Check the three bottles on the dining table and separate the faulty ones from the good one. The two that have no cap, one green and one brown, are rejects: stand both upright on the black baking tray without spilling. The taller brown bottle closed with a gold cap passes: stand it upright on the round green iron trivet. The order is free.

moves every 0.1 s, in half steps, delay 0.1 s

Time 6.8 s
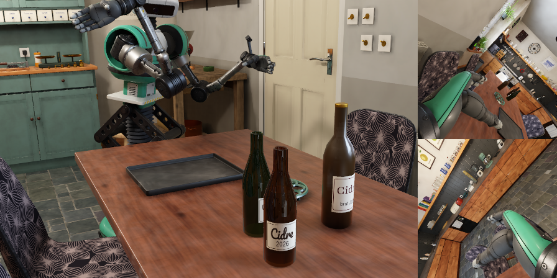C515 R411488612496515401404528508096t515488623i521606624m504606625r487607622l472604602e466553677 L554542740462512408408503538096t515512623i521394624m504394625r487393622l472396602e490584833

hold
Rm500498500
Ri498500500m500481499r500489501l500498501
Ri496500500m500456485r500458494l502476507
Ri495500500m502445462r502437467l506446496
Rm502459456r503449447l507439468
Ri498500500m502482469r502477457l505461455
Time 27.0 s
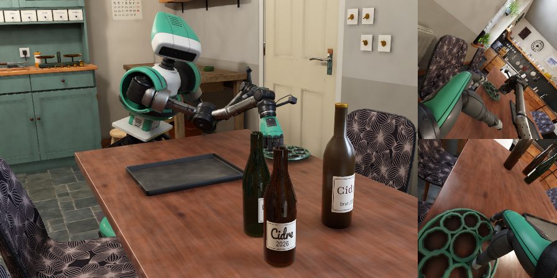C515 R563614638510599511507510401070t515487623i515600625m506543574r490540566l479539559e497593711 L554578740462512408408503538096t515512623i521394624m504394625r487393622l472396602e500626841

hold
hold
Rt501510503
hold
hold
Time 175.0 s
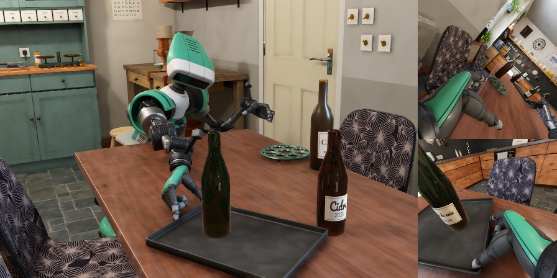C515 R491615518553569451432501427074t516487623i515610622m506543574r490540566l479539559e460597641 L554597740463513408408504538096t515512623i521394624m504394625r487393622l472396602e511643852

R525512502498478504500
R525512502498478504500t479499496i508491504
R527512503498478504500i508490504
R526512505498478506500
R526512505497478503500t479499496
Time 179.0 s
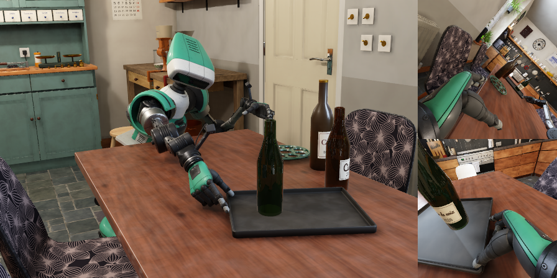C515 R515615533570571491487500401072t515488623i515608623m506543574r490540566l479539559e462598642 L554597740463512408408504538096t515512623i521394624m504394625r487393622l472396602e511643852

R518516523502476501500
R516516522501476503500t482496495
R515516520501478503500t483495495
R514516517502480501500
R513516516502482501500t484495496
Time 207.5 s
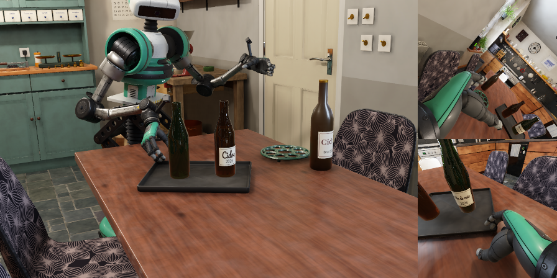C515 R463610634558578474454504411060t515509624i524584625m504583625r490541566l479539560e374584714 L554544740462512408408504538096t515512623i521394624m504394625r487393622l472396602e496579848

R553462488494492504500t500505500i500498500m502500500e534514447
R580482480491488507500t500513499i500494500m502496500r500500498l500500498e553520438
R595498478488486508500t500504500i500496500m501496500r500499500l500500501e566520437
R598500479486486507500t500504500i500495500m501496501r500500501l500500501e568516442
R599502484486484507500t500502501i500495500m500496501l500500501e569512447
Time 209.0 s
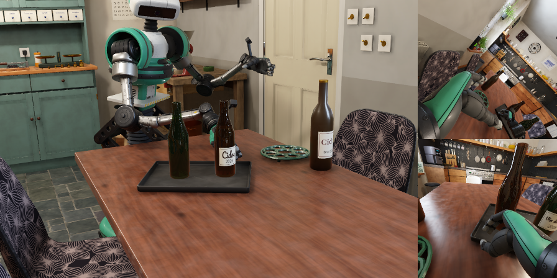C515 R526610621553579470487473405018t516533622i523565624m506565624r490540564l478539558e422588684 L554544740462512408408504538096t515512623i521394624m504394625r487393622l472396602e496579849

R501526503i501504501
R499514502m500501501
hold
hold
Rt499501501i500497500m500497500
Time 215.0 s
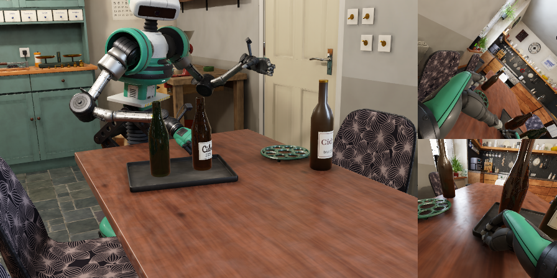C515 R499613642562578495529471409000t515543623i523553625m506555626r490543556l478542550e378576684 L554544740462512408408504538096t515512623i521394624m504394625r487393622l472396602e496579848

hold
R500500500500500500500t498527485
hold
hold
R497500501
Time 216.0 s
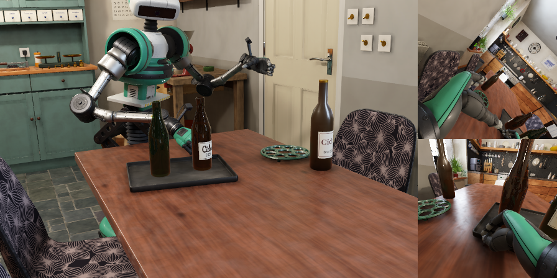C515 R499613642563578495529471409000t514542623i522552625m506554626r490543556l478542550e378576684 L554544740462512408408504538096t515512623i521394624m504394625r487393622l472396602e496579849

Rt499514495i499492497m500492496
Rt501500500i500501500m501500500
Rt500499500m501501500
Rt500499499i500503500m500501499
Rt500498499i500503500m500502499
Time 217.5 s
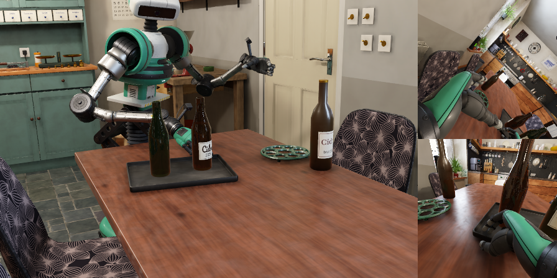C515 R499613642563578495529471409024t515528625i524566625m506567626r490540565l479539559e378576684 L554544740462512408408504538096t515512623i521394624m504394625r487393622l472396602e496579849

R494486504502500505500
R505470509503502503500
R523452512503506499500m500499500
R554452517502514496500t500497500i500503500m500503500e554530491
R582466522502522496500t501500500i500501500m501500500
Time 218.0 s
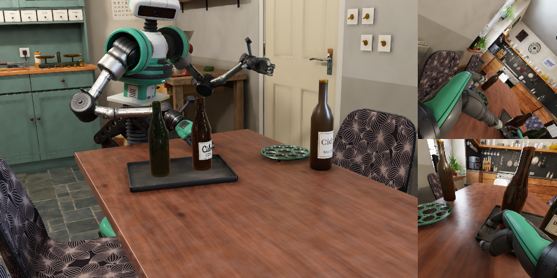C515 R501606644562579494526473407024t515528625i524566625m506566626r490540566l479539560e379575682 L554544740462512408408504538096t515512623i521394624m504394625r487393622l472396602e496579848

R600476526504526495500t500495500i500505500m500505500
R605478528504528495500t500495500i500505500m500505500
R605478530504528495500e641544532
R605478530504528495500t500496500i500504500m500504500e640526534
R605478530504526495500t500496500i500503500e640512539
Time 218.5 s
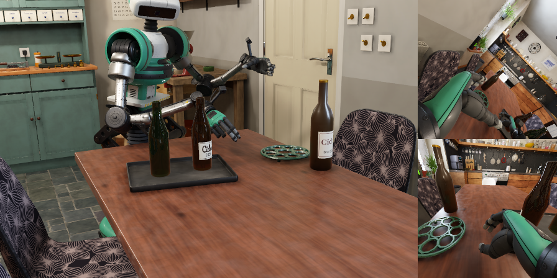C515 R525600650562577483504476403035t515522625i524572625m506572626r490540566l479539560e411590687 L554544740462512408408504538096t515512623i521394624m504394625r487393622l472396602e496579848

R605480530502526494500i500504500m500504500e637496542
R605480530502528494500t500496500i500503500e632476527
R603478529504528495500i500503500m500504500e630452506
R599480528504526495500t501496500i500503500m500503500e622436496
R593482523504524495500i500504500m500504500e614424499
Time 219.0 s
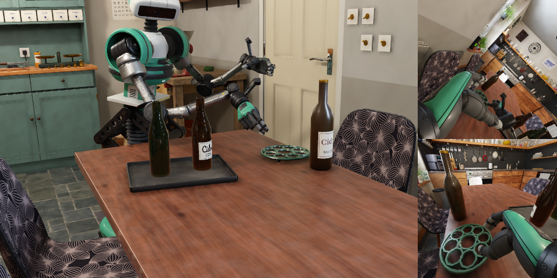C515 R553595658559575471478480405045t514517625i524577625m506577626r490540566l479539560e447586695 L554544740462512408408504538096t515512623i521394624m504394625r487393622l472396602e496579849

R577484518503520497500t500496500i500504500m500503500e596428511
R557486514503516497500t500491500i500508500m500508500e572442525
R535492509501510498500t500486500i500513500m500512500
R514496504t500483500i500515500m500516500
R502498501t500483499i500516500m500517500
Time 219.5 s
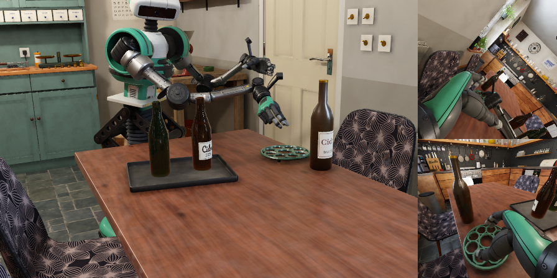C515 R572591662556574462461483409065t515507625i524587626m506587626r490540566l479539560e470570698 L554544740462512408408504538096t515512623i521394624m504394625r487393622l472396602e496579849

Rt500487498i500512499m500514500
Ri500508498
Ri500503499
hold
R501504498
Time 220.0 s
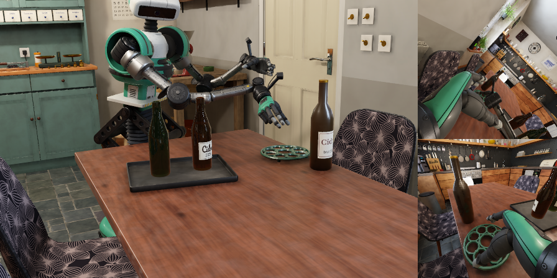C515 R572591662556574462461483409096t515488623i524603625m506606626r490540566l479539560e470569699 L554544740462512408408504538096t515512623i521394624m504394625r487393622l472396602e496579849

Rm500500499
hold
hold
R500504500e499508506 L500504500
R500522500502500501500e500532520 L500520500501500503500e501522498
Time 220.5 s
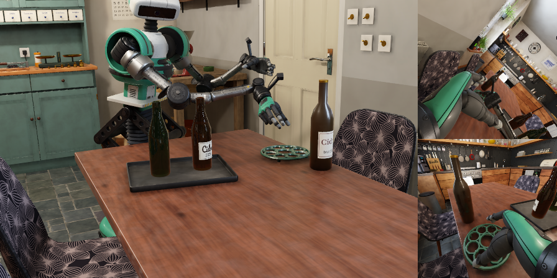C515 R572592662556574462461483409096t515488623i524603625m506606625r490540566l479539560e470569699 L554544740462512408408504538096t515512623i521394624m504394625r487393622l472396602e496579848

R499542502e501560529 L503540499e502544496
R502554501e503574529 L503552499e502556496
R503550499e503574529 L503550499e503556499
R500538500e503568528 L500540500e506552501
R497522501e506564527 L497524501e511546500
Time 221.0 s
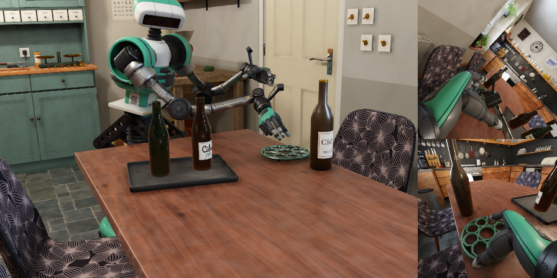C515 R572604662555575463462484409096t515488623i524603625m506606625r490540566l479539560e471584705 L555556740462512408408502538096t515512623i521394624m504394625r487393622l472396602e496590848

R500502500e506540527 L495504502499500497500e509528500
R500494500e503512519 Le504508502
R500492500499500497500
R497500501
hold
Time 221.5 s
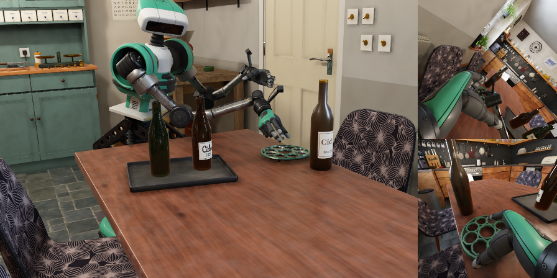C515 R572605662556574463461484409096t515488623i524603625m506606625r490540566l479539560e472592711 L554557740463512408408504538096t515512623i521394624m504394625r487393622l472396602e498596848

hold
hold
hold
hold
hold
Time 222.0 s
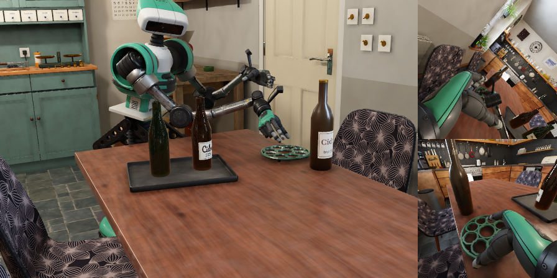C515 R572605662556574463461484409096t515488623i524603625m506606625r490540566l479539560e471592711 L554558740462512408408503538096t515512623i521394624m504394625r487393622l472396602e498596848

hold
hold
hold
hold
hold
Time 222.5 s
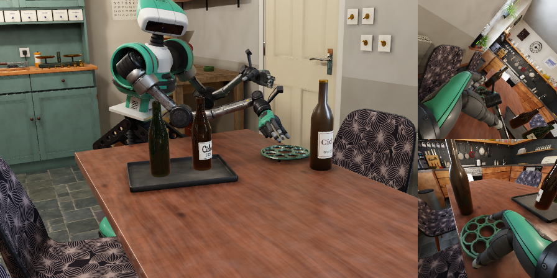C515 R572605662556574463461484409096t515488623i524603625m506606625r490540566l479539560e471592711 L554558740462512408408503538096t515512623i521394624m504394625r487393622l472396602e498596848

hold
hold
hold
hold
hold
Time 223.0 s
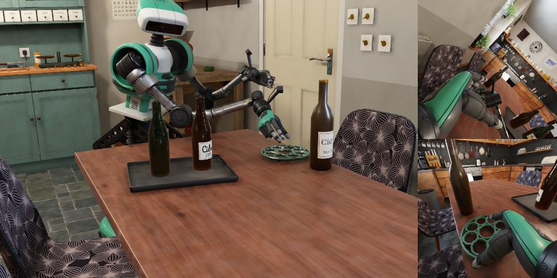C515 R572605662556574463461484409096t515488623i524603625m506606625r490540566l479539560e471592711 L554558740462512408408503538096t515512623i521394624m504394625r487393622l472396602e498596848

hold
hold
hold
hold
hold
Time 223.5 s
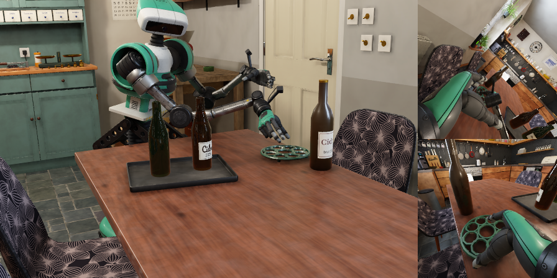C515 R572605662556574463461484409096t515488623i524603625m506606625r490540566l479539560e471592711 L554558740462512408408503538096t515512623i521394624m504394625r487393622l472396602e498596848

hold
hold
hold
hold
hold
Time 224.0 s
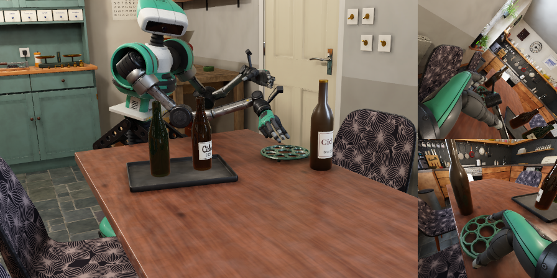C515 R572605662556574463461484409096t515488623i524603625m506606625r490540566l479539560e471592711 L554558740462512408408503538096t515512623i521394624m504394625r487393622l472396602e498596848

hold
hold
hold
hold
hold
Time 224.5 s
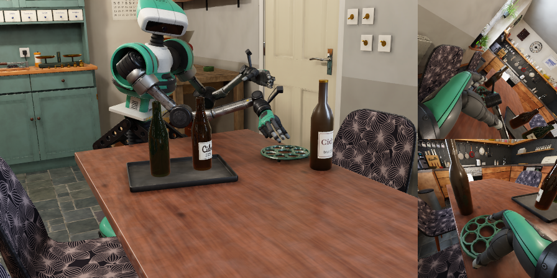C515 R572605662556574463461484409096t515488623i524603625m506606625r490540566l479539560e471592711 L554558740462512408408503538096t515512623i521394624m504394625r487393622l472396602e498596848

hold
hold
hold
hold
hold
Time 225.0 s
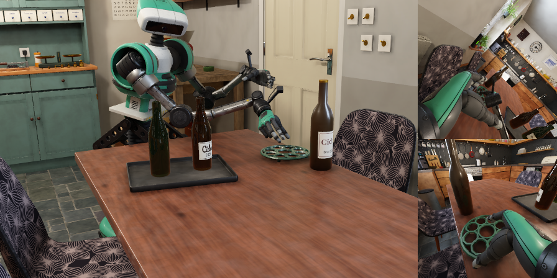C515 R572605662556574463461484409096t515488623i524603625m506606625r490540566l479539560e471592711 L554558740462512408408503538096t515512623i521394624m504394625r487393622l472396602e498596848

hold
hold
hold
hold
hold
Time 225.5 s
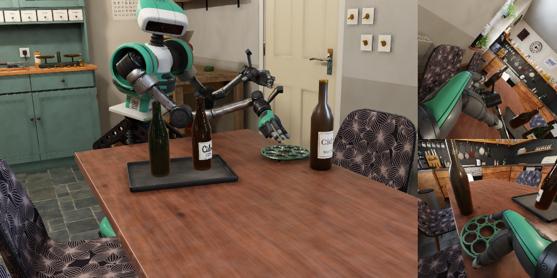C515 R572605662556574463461484409096t515488623i524603625m506606625r490540566l479539560e471592711 L554558740462512408408503538096t515512623i521394624m504394625r487393622l472396602e498596848

hold
hold
hold
hold
hold
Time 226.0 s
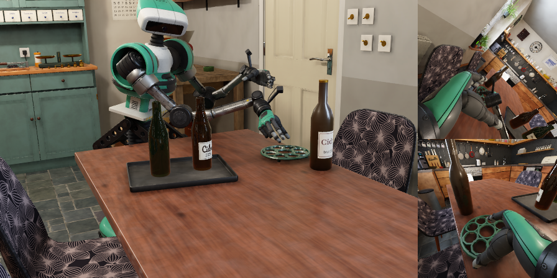C515 R572605662556574463461484409096t515488623i524603625m506606625r490540566l479539560e471592711 L554558740462512408408503538096t515512623i521394624m504394625r487393622l472396602e498596848

hold
hold
hold
R500508500
R498518499e496502489
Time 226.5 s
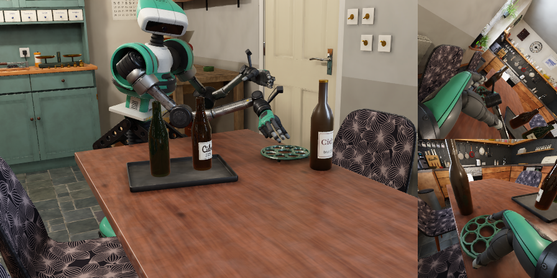C515 R572605662556574463461484409096t515488623i524603625m506606625r490540566l479539560e471592711 L554558740462512408408503538096t515512623i521394624m504394625r487393622l472396602e498596848

R499528497e493502480
R500532496e495502476
R499528497e495502481
R498520499e497500488
R500510500e499498493
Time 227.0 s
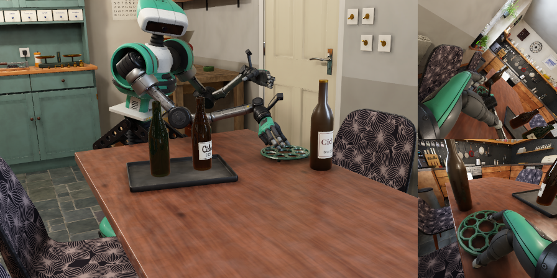C515 R572613662556574463461484409096t515488623i524603625m506606625r490540566l479539560e470593706 L554558740462512408408503538096t515512623i521394624m504394625r487393622l472396602e498596848

hold
R500502500500500500500
Rm499500501
hold
hold
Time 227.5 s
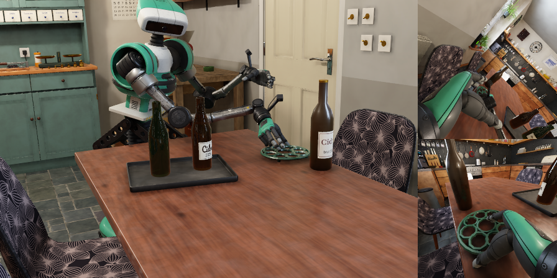C515 R572613662556574462461483409096t515488623i524603625m507607625r490540566l479539560e470592706 L554558740462512408408503538096t515512623i521394624m504394625r487393622l472396602e498596848

R499502497
R496502489
R493504482
R488504473501500503500m498500500
R483504469503500503500
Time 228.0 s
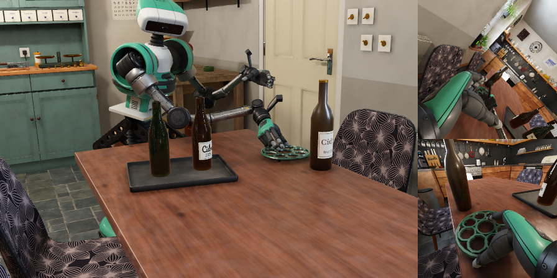C515 R571613659556574462461483409096t515488623i524604625m507607625r490540566l479539560e469593705 L554558740462512408408503538096t515512623i521394624m504394625r487393622l472396602e498596848

R478504460505502504500
R474506454506502507500m498499500
R473506451t500503501
R473506451504502506500t500504501m497498500
R475506452
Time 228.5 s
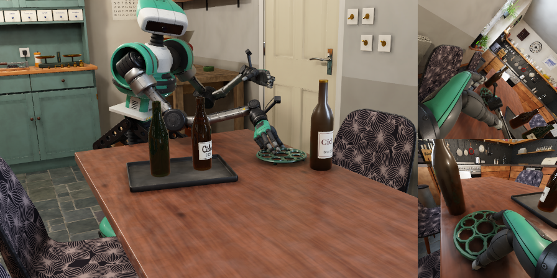C515 R566613649552577464462483409096t515486622i524604625m508607625r490540566l479539560e466594700 L554558740462512408408503538096t515512623i521394624m504394625r487393622l472396602e498596848

R477506453m497498501
R479506458504500502500t499504501
R484506462t499505501m496497501
R489508471m496497501
R492508479m496496501
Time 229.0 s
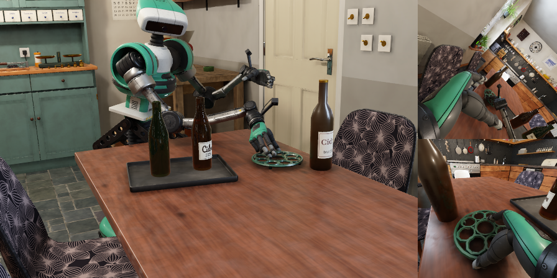C515 R561613639551578464462483409096t515487622i524604625m507608625r490540566l479539560e463595696 L554558740462512408408504538096t515512623i521394624m504394625r487393622l472396602e498596848

R493508486t500504501
Rm496495502
Rm496494502
hold
Rm496493501
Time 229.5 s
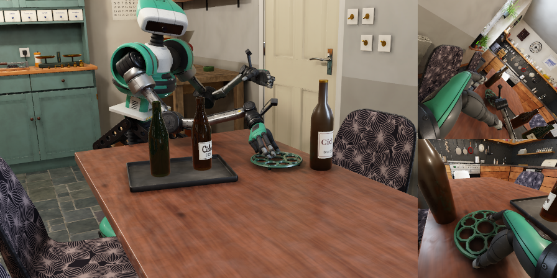C515 R560613637551578464462482409096t515488623i524604625m507608625r490540566l479539560e462595695 L554558741462512408408504538096t515512623i521394624m504394625r487393622l472396602e498596848

hold
hold
Rm496493501
Rt500504501m496492502
hold
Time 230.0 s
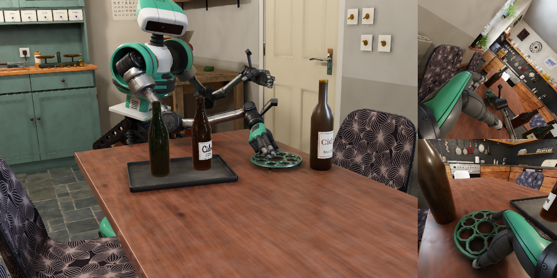C515 R560613637551578464462482409096t515488623i524604625m506608625r490540566l479539560e462595694 L554558741462512408408504538096t515512623i521394624m504394625r487393622l472396602e498596848

hold
Rm497491501
hold
hold
hold
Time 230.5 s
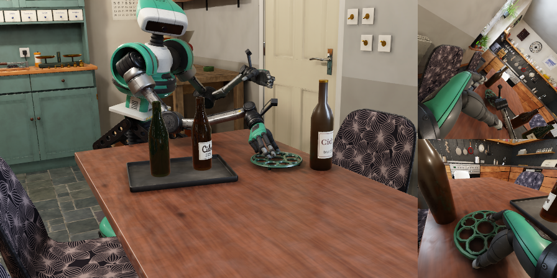C515 R560613637551578464462482409096t515487622i524604625m506608625r490540566l479539560e462595694 L554558740462512408408504538096t515512623i521394624m504394625r487393622l472396602e498596848

Rm496491502
Rm496490502
hold
hold
R499508497
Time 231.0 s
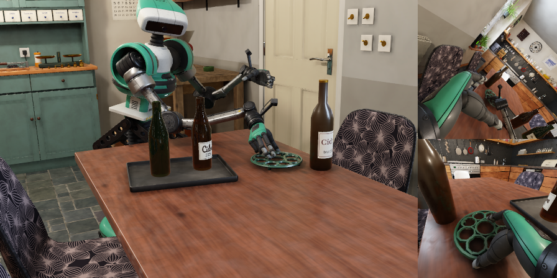C515 R560613637551578464462482409096t515487622i524604625m506608625r490540566l479539560e462595694 L554558741462512408408504538096t515512623i521394624m504394625r487393622l472396602e498596848

hold
Rt501505501m497489502
hold
Rm497489501
hold
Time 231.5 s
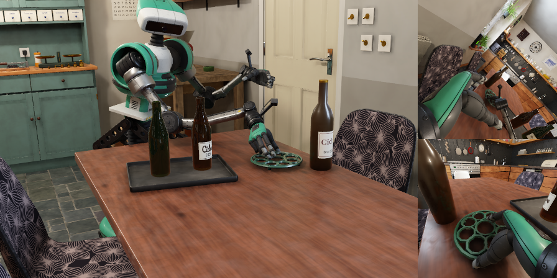C515 R560613637551578464462482409096t515488623i524604625m506608625r490540566l479539560e462595694 L554558741462512408408504538096t515512623i521394624m504394625r487393622l472396602e498596848

Rm497488501
hold
hold
Rt500504501
hold
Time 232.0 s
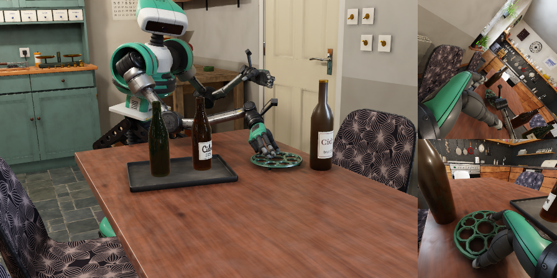C515 R560613637551578464462482409096t515488623i524604625m506606625r490540566l479539560e462595694 L554558741462512408408504538096t515512623i521394624m504394625r487393622l472396602e498596848

hold
Rm497490502
hold
hold
hold
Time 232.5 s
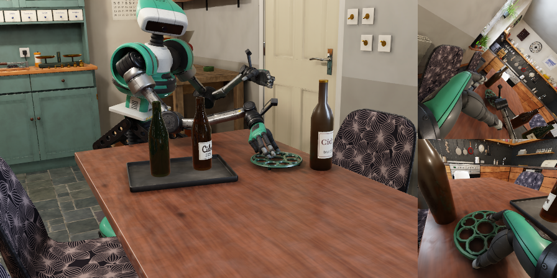C515 R560613637551578464462482409096t515487622i524604625m506606625r490540566l479539560e462595694 L554558741462512408408504538096t515512623i521394624m504394625r487393622l472396602e498596848

hold
hold
hold
hold
hold
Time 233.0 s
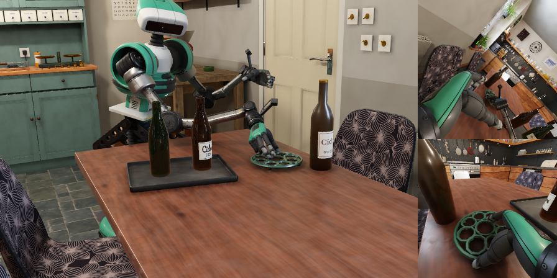C515 R560613637550578463462482409096t515487622i524604625m506606625r490540566l479539560e462595694 L554558741462512408408504538096t515512623i521394624m504394625r487393622l472396602e498596848

hold
hold
Rm497491502
hold
hold
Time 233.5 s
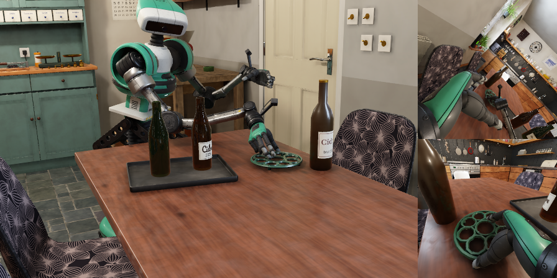C515 R560613637550578463462482409096t515487622i524604625m506606625r490540566l479539560e462595694 L554558741462512408408504538096t515512623i521394624m504394625r487393622l472396602e498596848

hold
hold
hold
hold
R499510493
